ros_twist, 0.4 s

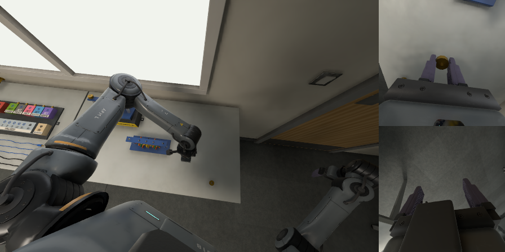R 501 -583 181, -2 -33 -95, -11 -94 33, 94. L 301 88 94, 0 0 -100, 94 35 0, 29. Base. Head 28 69. Camera 210 26 849, 32 17 -93, 46 -89 0

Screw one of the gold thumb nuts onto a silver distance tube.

right_twist: {linear: {x: 0.000, y: 0.000, z: 0.000}, angular: {x: 0.00, y: 0.00, z: 0.00}}
right_gripper: {position: 0.094}
left_twist: {linear: {x: -0.010, y: 0.210, z: 0.105}, angular: {x: 0.00, y: 0.00, z: 0.00}}
left_gripper: {position: 0.026}
cmd_vel: {linear: {x: 0.000, y: 0.000}, angular: {z: 0.000}}
head: {pan: 0.00, tilt: 0.00}
